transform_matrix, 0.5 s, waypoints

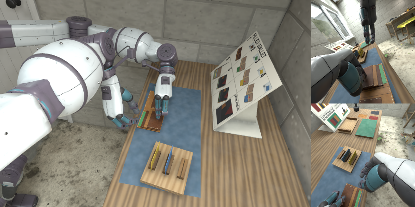R 766 53 119, 48 32 -81, -17 -88 -45, 11, tips 22 42 154, 30 73 155, 6 74 155. L 860 144 31, -3 -34 -94, -2 94 -34, 0, tips 30 -55 100, 26 -59 153, 8 -54 94. Base. Camera 817 -442 632, 3 74 -67, 100 1 5
right matrix: 0.859 -0.165 0.484 0.766 -0.350 -0.880 0.321 0.053 0.373 -0.445 -0.814 0.119; gripper: 0.011; thumb: 0.022 0.042 0.154; index: 0.030 0.073 0.155; middle: 0.006 0.074 0.155
left matrix: -0.999 -0.023 -0.033 0.860 -0.011 0.940 -0.342 0.144 0.039 -0.341 -0.939 0.031; gripper: 0.000; thumb: 0.030 -0.055 0.100; index: 0.026 -0.059 0.153; middle: 0.008 -0.054 0.094
base: 0.000 0.000 0.000

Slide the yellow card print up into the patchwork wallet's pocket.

right matrix: 0.931 0.082 0.357 0.787 -0.019 -0.963 0.270 0.029 0.365 -0.258 -0.894 0.124; thumb: 0.022 0.042 0.153; index: 0.030 0.074 0.155; middle: 0.006 0.073 0.155
left matrix: -0.999 -0.016 -0.041 0.860 -0.001 0.939 -0.345 0.144 0.044 -0.345 -0.938 0.030; index: 0.026 -0.058 0.153; middle: 0.008 -0.054 0.093
